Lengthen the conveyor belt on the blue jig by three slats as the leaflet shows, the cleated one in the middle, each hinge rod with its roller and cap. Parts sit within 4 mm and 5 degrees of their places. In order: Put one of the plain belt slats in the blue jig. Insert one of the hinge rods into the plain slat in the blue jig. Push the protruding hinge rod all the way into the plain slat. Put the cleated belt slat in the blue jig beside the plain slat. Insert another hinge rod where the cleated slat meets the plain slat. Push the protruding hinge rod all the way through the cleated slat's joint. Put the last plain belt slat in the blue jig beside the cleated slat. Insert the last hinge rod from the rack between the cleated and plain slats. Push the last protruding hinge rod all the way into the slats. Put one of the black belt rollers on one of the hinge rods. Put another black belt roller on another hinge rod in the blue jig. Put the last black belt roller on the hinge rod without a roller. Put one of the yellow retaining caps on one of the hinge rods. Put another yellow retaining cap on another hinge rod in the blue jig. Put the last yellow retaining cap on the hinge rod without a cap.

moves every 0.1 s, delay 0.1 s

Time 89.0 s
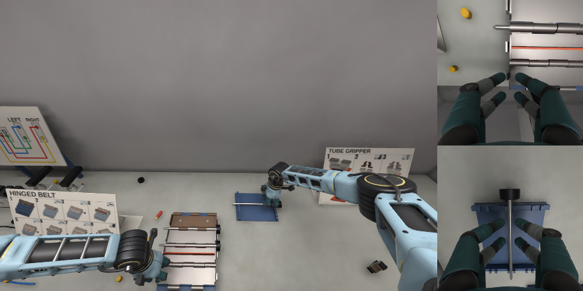C541 R560679349501600502498502400015t519484631i519515631m481515631r481485631e592581295 L447668277503600496600497500014t519515631i519485631m481485631r481515631e384572259

hold
hold
R499499498
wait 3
R499504499500500501500
R499510498
R498515498
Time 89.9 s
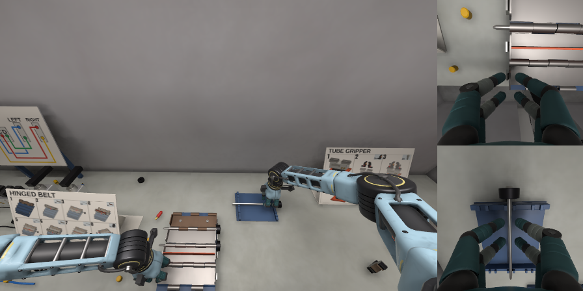C541 R560680349501600502498502400015t519484631i519515631m481515631r481485631e592581295 L447668277503600496600497500014t519515631i519485631m481485631r481515631e384572259

R498516498
R499512499
R499509499t500504500i500496500m500496500r500505500
hold
R499503499t500504500r500505500
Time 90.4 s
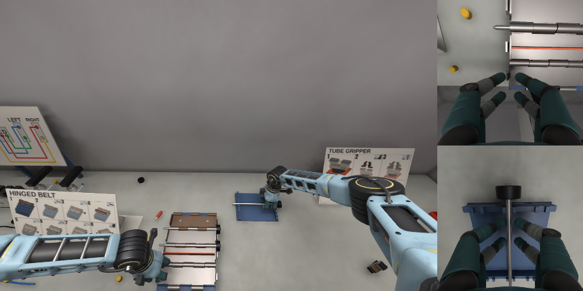C541 R559685349500600502498502400010t519487631i519513631m481513631r481488631e589584295 L447668277503600496600497500014t519515631i519485631m481485631r481515631e384572259

Rt500504500i500496500m500496500r500501500
Rt500504501
Rt500499500i500496500m500499500
Rt500503499i500497499m500496499r500506498
Rt500508495i500490495m500489495r500513494
Rt500513493i500483491m500482491r500520490
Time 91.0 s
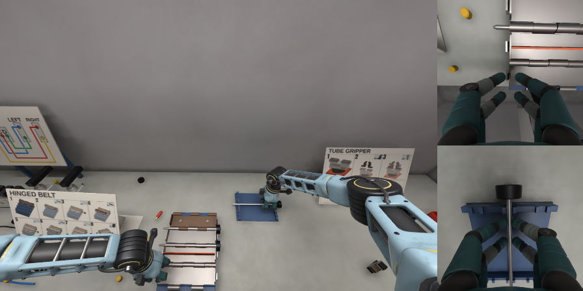C541 R559685349500600502498502400004t519489631i519510631m481510631r481489631e589584296 L447668277503600496600497500014t519515631i519485631m481485631r481515631e384572259

Rt500513494i500482491m500482491
Rm500482491
R500497499 L500498498
R500487499e504490502 L500490498
R500476495i500482491 L500482499
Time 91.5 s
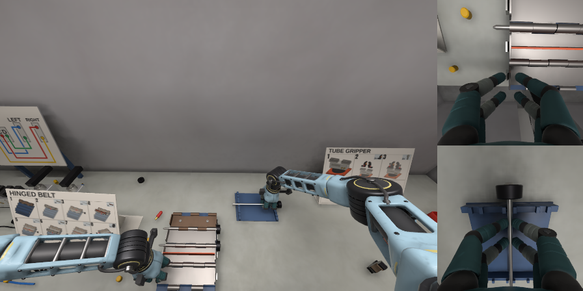C541 R559685349500600502498502400002t519491630i519509630m481509630r481491630e589584295 L447668276503600496600497500014t519515631i519485631m481485631r481515631e384572258

R496470478 L500478499
R492471457 L500480499
R489480438 L500486498
R487488428
R485494423499500500500
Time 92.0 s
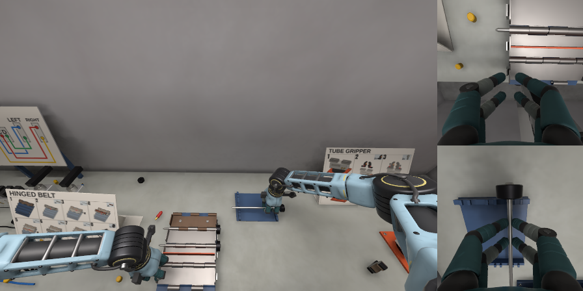C541 R556676334501600503498503400002t519491630i519509630m481509630r481491630e601576290 L447661277503600496600497500014t519515631i519485631m481485631r481515631e382569257

R484497422
R484499421
R485500421
R486499421499500500500e512501485
R486498422
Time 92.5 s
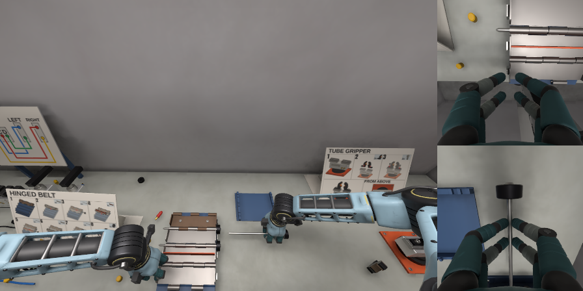C541 R551676305501600503498503400002t519491630i519509630m481509630r481491630e608576282 L447661277503600496600497500014t519515631i519485631m481485631r481515631e382569257

R485498429
R483500439
R482502458
R483503476
R486502490
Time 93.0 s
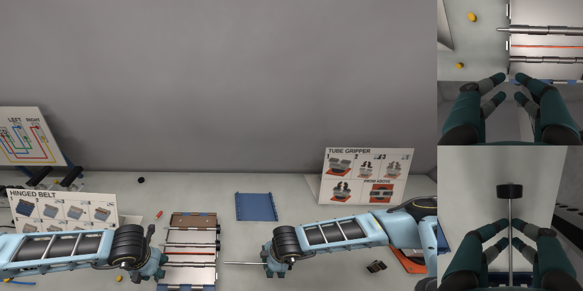C541 R545676285501600502498502400002t519491630i519509630m481509630r481491630e608580281 L447661277503600496600497500014t519515631i519485631m481485631r481515631e382569258

R490502496
R494501499
R497500499
hold
hold
hold
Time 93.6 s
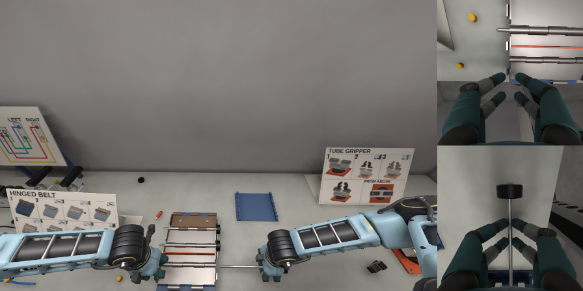C541 R542677284501600502498502400002t519491630i519509630m481509630r481491630e607581282 L447661277503600496600497500014t519515631i519485631m481485631r481515631e382569257

R498499501500500499500
R496500502
R494500503501500499500
R492500501
R492499500
R492499499t500511495i500481490m500481490r500517492
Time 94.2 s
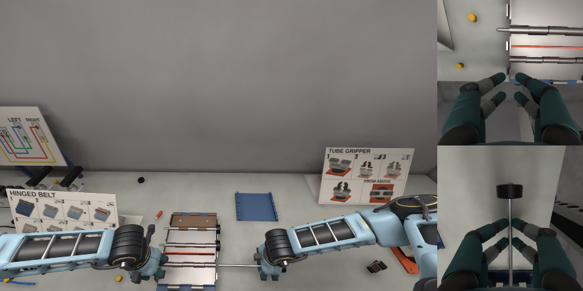C541 R540677284502600502498502400002t519491630i519509630m481509630r481491630e605582283 L447661277503600496600497500014t519515631i519485631m481485631r481515631e382569257

R492499499
R492499499
R492499500
R492499500
R494499499
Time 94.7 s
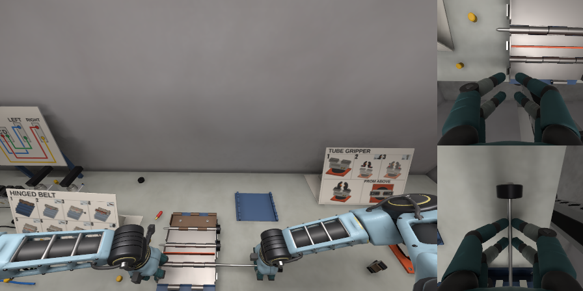C541 R537677285502600503498503400002t519491630i519509630m481509630r481491630e603584285 L447661277503600496600497500014t519515631i519485631m481485631r481515631e382569257

R496499499
hold
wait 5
R501500499
hold
hold
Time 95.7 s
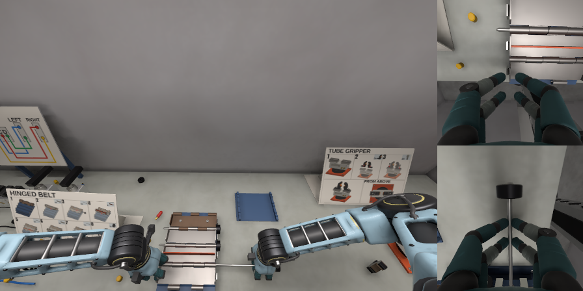C541 R536677285502600503499503400002t519491630i519509630m481509630r481491630e602584285 L447661277503600496600497500014t519515631i519485631m481485631r481515631e382569257

hold
R491499500
R481499500
R466498500e472513517
R455498501e462516521
